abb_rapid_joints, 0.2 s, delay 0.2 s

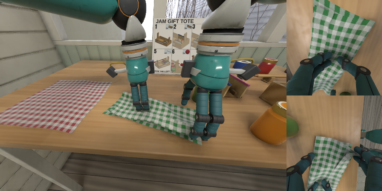R joints 83 48 -80 111 -95 80 80, 380 -99 37, -5 0 -100, -100 0 5, 100, tips 0 -59 146, 12 58 147, -12 57 147. L joints 83 38 -81 95 -95 71 74, 437 27 19, 0 -14 -99, 100 0 0, 12, tips 0 15 145, 12 -14 147, -12 -14 147. Torso joints 486. Base. Head 5 35. Camera 195 8 219, 82 7 -57, 9 -100 0
T_ROB_R: MoveAbsJ [82.7,48.2,-80.3,110.9,-94.9,80.0,79.9], vmax, fine, tool0;
T_ROB_R: g_MoveTo 100.0;
T_ROB_R: Set_thumb [0.0,-59.5,146.0];
T_ROB_R: Set_index [11.5,57.8,146.9];
T_ROB_R: Set_middle [-11.5,57.5,147.4];
T_ROB_L: MoveAbsJ [83.4,38.4,-80.9,95.3,-95.2,71.1,73.6], vmax, fine, tool0;
T_ROB_L: g_MoveTo 12.3;
T_ROB_L: Set_thumb [0.0,15.4,145.4];
T_ROB_L: Set_index [11.5,-13.6,146.6];
T_ROB_L: Set_middle [-11.5,-14.3,146.9];
Set_torso [485.5];
Set_base [0.0,0.0,0.0];
Set_head [5.1,35.1];

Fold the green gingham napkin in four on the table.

T_ROB_R: MoveAbsJ [83.0,49.7,-79.8,112.6,-94.3,80.5,80.1], vmax, fine, tool0;
T_ROB_R: g_MoveTo 109.8;
T_ROB_R: Set_thumb [0.0,-63.1,145.8];
T_ROB_R: Set_index [11.5,61.7,146.7];
T_ROB_R: Set_middle [-11.5,66.4,145.5];
T_ROB_L: MoveAbsJ [83.2,38.4,-81.1,95.3,-95.6,70.7,73.7], vmax, fine, tool0;
T_ROB_L: g_MoveTo 14.4;
T_ROB_L: Set_thumb [0.0,15.7,145.5];
T_ROB_L: Set_index [11.5,-18.5,148.6];
T_ROB_L: Set_middle [-11.5,-14.7,146.9];
